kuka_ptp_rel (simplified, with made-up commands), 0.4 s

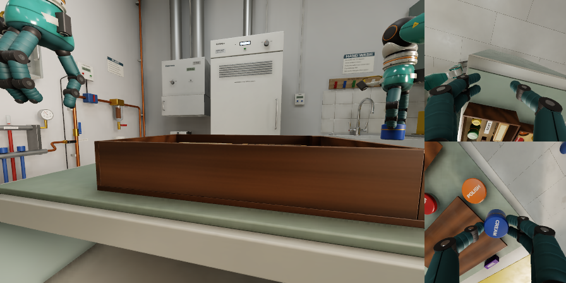R joints 109 87 -66 53 -85 105 -126, 549 -555 952, -2 4 -100, 49 -87 -5, 36, tips 0 -27 145, 12 26 147, -12 27 147. L joints 120 74 -62 99 -74 106 45, 508 226 996, 0 0 -100, 98 -19 0, 51, tips 0 35 146, 12 -33 147, -12 -33 147. Torso joints 357. Base. Camera 183 -13 943, 99 -14 -9, -14 -99 0

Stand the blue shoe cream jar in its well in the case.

R: PTP_REL {A1 3.82, A2 5.35, A3 -1.53, A4 14.80, A5 4.73, A6 2.21, A7 1.98}
R: GRIP(21.0)
L: PTP_REL {A1 0.21, A2 -0.03, A3 0.07, A4 -0.12, A5 0.05, A6 0.19, A7 0.01}
L: GRIP(51.7)
SET_torso({t1 -1.3})
